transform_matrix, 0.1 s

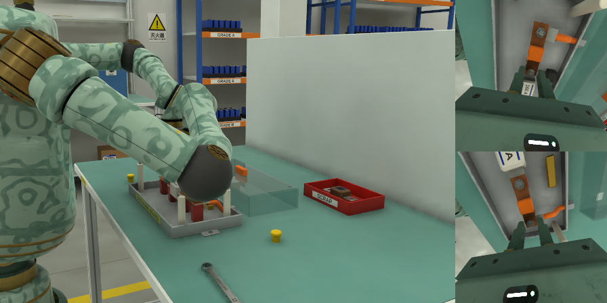R 408 -121 70, 0 0 -100, 100 -2 0, 26. L 408 35 70, 0 0 -100, 100 -2 0, 26. Base. Camera 25 -1007 392, 45 87 -22, 89 -46 0
right matrix: 0.020 1.000 -0.002 0.408 1.000 -0.020 -0.004 -0.121 -0.004 -0.002 -1.000 0.070; gripper: 0.026
left matrix: 0.018 1.000 0.001 0.408 1.000 -0.018 0.004 0.035 0.004 0.001 -1.000 0.070; gripper: 0.026
base: 0.000 0.000 0.000

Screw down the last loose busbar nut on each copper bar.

right matrix: 0.007 1.000 -0.002 0.407 1.000 -0.007 -0.004 -0.121 -0.004 -0.002 -1.000 0.067; gripper: 0.000
left matrix: 0.006 1.000 0.000 0.407 1.000 -0.006 0.004 0.035 0.004 0.000 -1.000 0.067; gripper: 0.000
